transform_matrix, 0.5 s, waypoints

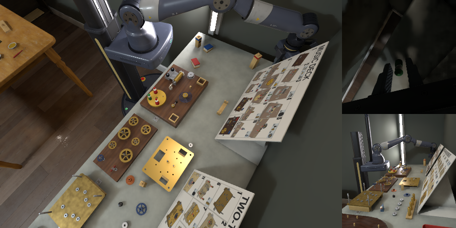R 732 106 23, 0 0 -100, 59 -81 0, 28. Base. Camera 504 -592 720, -22 37 -90, 93 37 -8
matrix: 0.806 0.591 0.001 0.732 0.591 -0.806 0.000 0.106 0.001 0.001 -1.000 0.023; gripper: 0.028
base: 0.000 0.000 0.000

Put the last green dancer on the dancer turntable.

matrix: 0.806 0.592 0.004 0.732 0.592 -0.806 0.001 0.107 0.004 0.002 -1.000 0.013; gripper: 0.008
base: 0.000 0.000 -0.001
